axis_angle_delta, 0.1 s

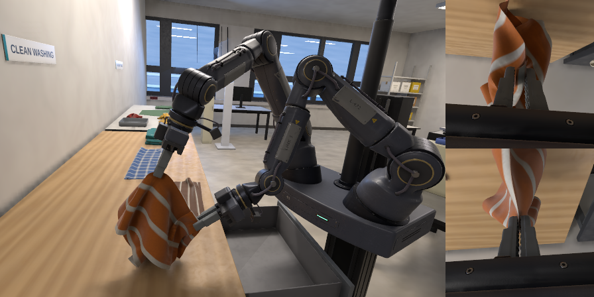R 618 -111 1086, 36 -13 -93, 34 94 0, 3. L 523 -75 935, 80 -29 -53, 34 94 0, 12. Base. Camera 797 446 1318, -52 -81 -28, -85 52 7

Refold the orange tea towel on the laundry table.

right position: -0.1 0.0 0.7; rotation: -0.28 -0.96 -0.03 2.1; gripper: 0.1
left position: 1.0 -0.4 0.1; rotation: -0.30 -0.95 -0.01 3.8; gripper: 0.6
base: 0.0 0.0 0.0
